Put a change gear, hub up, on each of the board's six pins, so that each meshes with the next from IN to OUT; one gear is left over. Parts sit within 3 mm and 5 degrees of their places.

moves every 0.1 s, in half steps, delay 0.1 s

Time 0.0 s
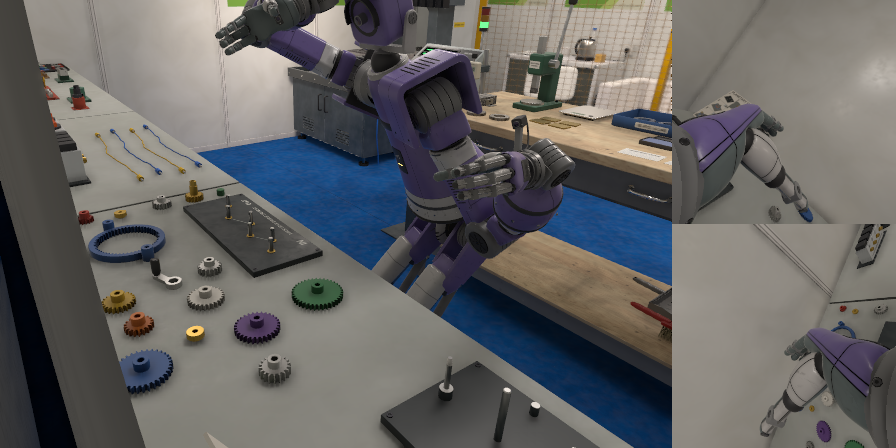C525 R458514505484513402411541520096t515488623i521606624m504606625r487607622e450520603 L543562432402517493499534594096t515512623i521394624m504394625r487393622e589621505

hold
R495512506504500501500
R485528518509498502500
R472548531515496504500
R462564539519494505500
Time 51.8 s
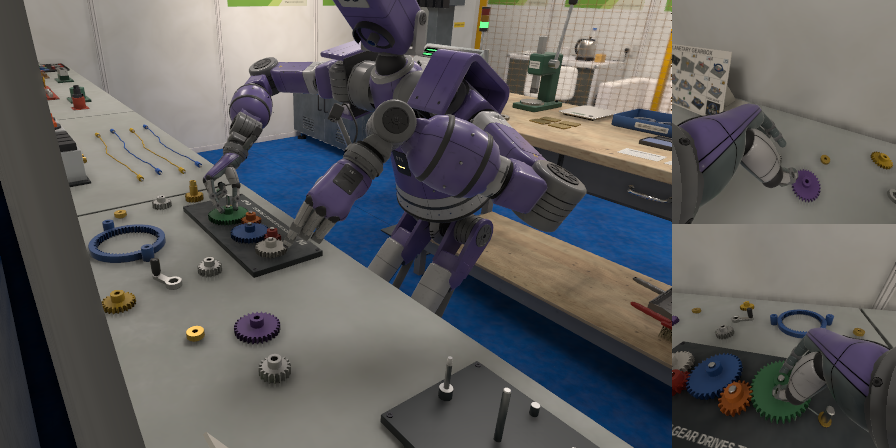C525 R434622539527585454414500450009t515530625i516563626m507544563r490543556e450560646 L484584427446582515527500596022t515479624i515427625m507457574r490460566e587575444

hold
R500502500t502508498i501492498 L480508504
Rt499500500i500499500 L455518509
Rt500499500i500501500 L429526515
R500502500t500498500i500501500 L413532518
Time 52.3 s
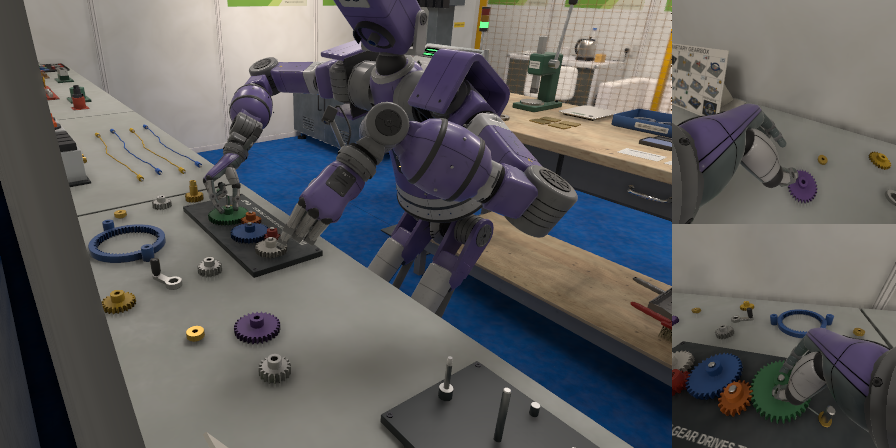C525 R434622539527585454414500450011t515529625i516564626m507544563r490543556e450560646 L478587429446583516527499596022t515479624i515427625m507457574r490460566e577581444

Rt500498500i500502500 L407534520500500503500
R500498500t500497500i500503500 L403536521
R500476500500502500500t500491499i500508499m500499504r500498504 L405534520
R497450500500506500500m500499506r500497506 L403536521498502501500
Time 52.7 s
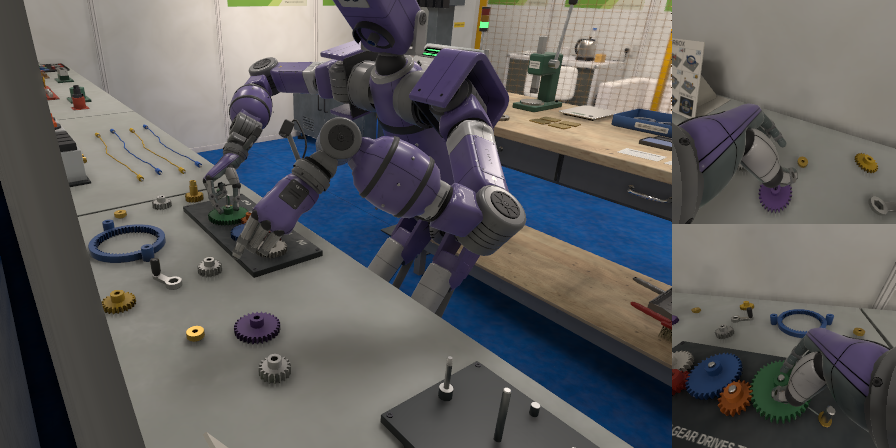C525 R434621539527585454413501450015t515526625i516567626m507544563r490543556e450560646 L458594433445582516527499596022t515479624i515427625m507457574r490460566e557589447

R490424501500514500500t499495500i499505500m499500507r500498507 L406536522
R482404500497524500500m499500506r500499506 L405536520500500503500e420512526
R473396502497530500500t500495500i500506500m500500505r500500504 L405536520e421506527
R465400505499530498500t500490500i500511500r500500503 L406534519500500503500
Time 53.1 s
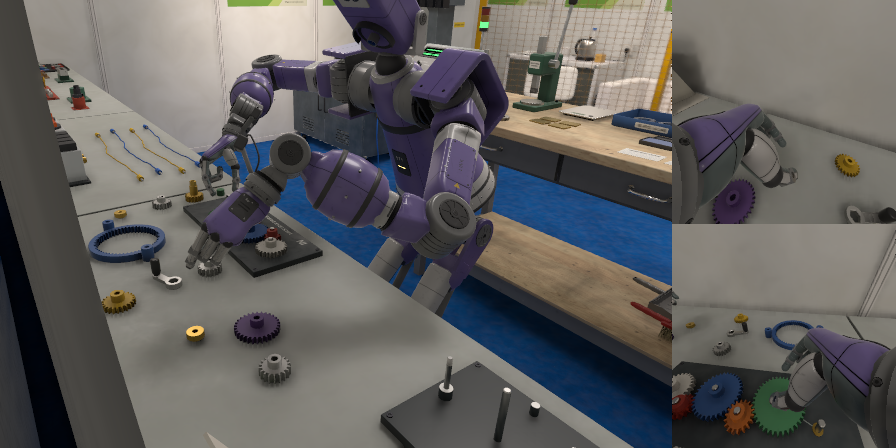C525 R431604539521584450408500461024t515520625i515574626m506543571r490540564e451556648 L438601438445582516528500596023t515479624i515427625m507457574r490460566e540592453

R454408517499532498500t500489500i500511500m500500502 L405536520
R442420528498532501500 L406538519500500503500
R426450536498534501500 L416538518
R410474536497534500500 L428536516500500503500
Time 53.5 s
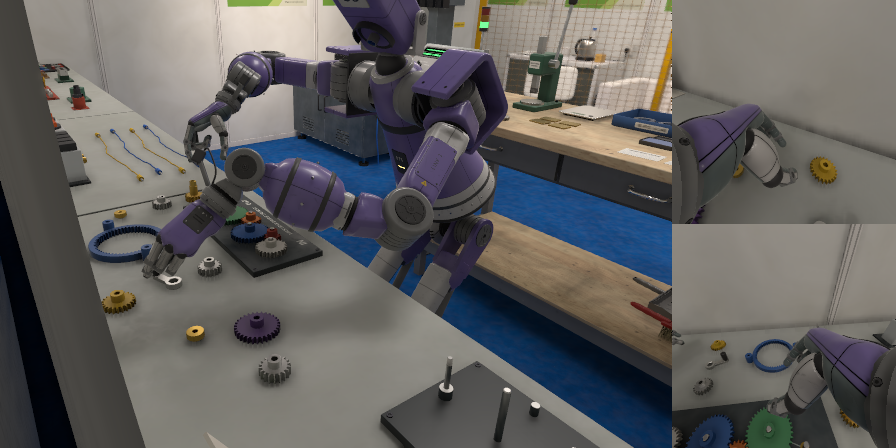C525 R420586543509584446401500484041t515509625i515585626m506543574r490541566e452553649 L419609443444581517529500596023t515479624i515427625m507457574r490460566e524592461

R408494533497530500500 L447530511
R418500527498526501500 L465524505
R440500519498518501500 L486514502
R459500513500514500500
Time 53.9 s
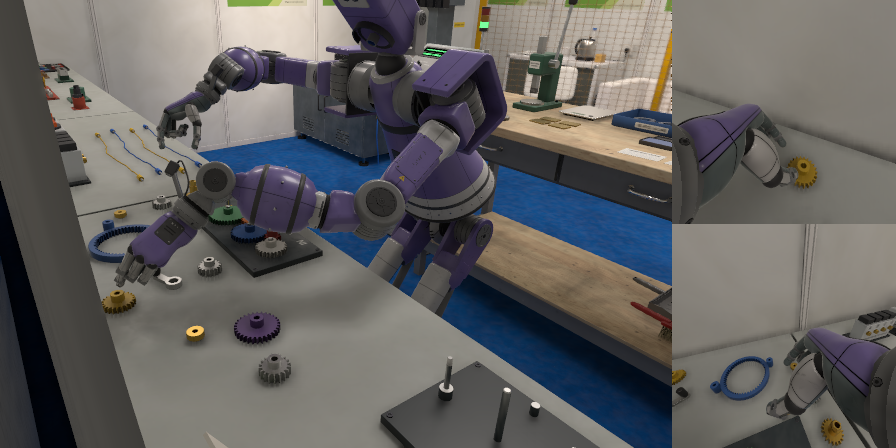C525 R402584550498583444400500505042t515508625i515586626m506543574r490541566e451553648 L409615445444581517529500596023t515479624i515427625m507457574r490460566e517591466

R478500508
hold
hold
hold
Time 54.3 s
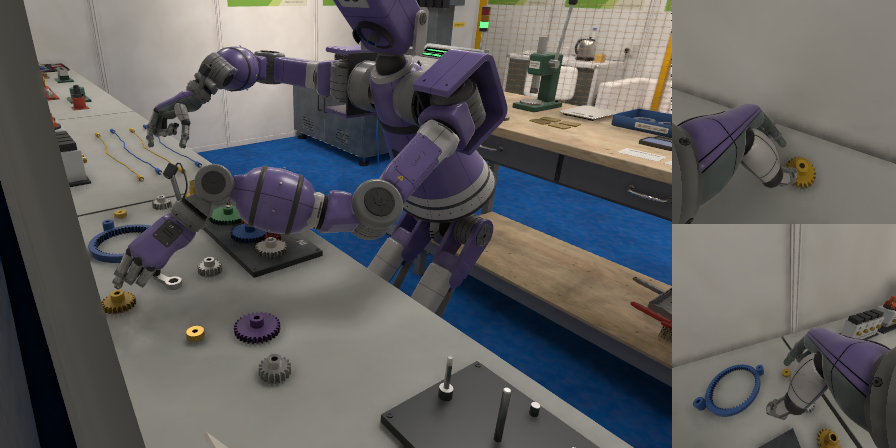C525 R398584552495583444400500509042t515508625i515586626m506543574r490541566e451553648 L409615445443581517529500596023t515479624i515427625m507457574r490460566e517592466

hold
L490516503
L478530505t500498500i500502500
L471540509t500497500i500504500m500500499
L471538506t500499500i500502500m499500500
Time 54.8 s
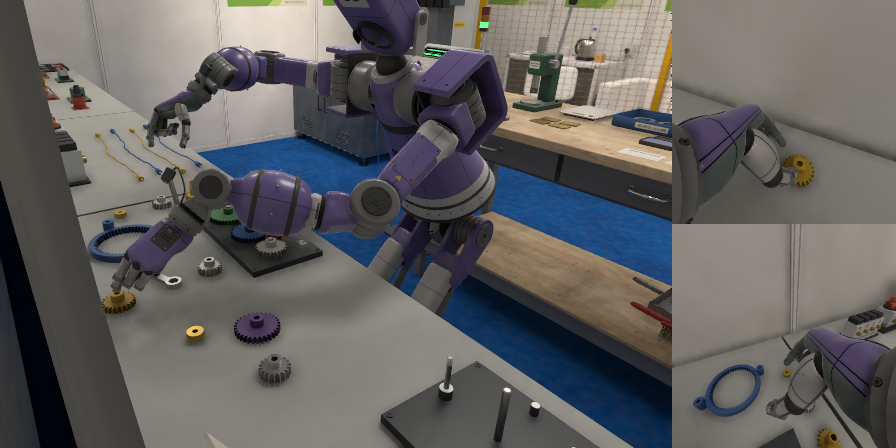C525 R398584552495583444400500509042t515508625i515586626m506543574r490541566e451553648 L406619446443581517529500596021t515479624i515428625m507457574r490460566e514592469

L477536506t500497500i500504499
L483524504t501492499i501508498m500500497r500500497
L490514503t500497500i500504500m500499500r500501500
L496506501t499497501i499502501r500500501
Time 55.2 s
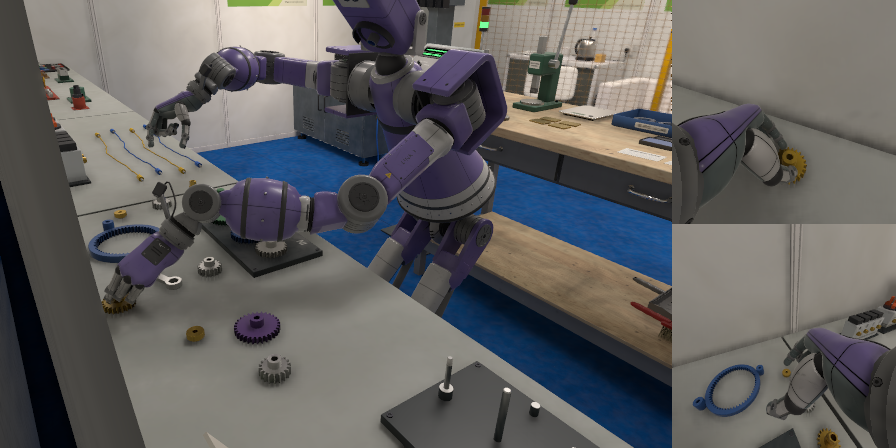C525 R398584552495583444400500509042t515508625i515586626m506543574r490541566e451553648 L401625447443581517529500596013t516473624i516434624m506457572r490460565e511591473

Lt499499501i499501501
Lt500497500i500504500m500500501
Lt500495500i500505500
Lt500499500i500501500
L500496500t501494498i501505498m500500499r500500499
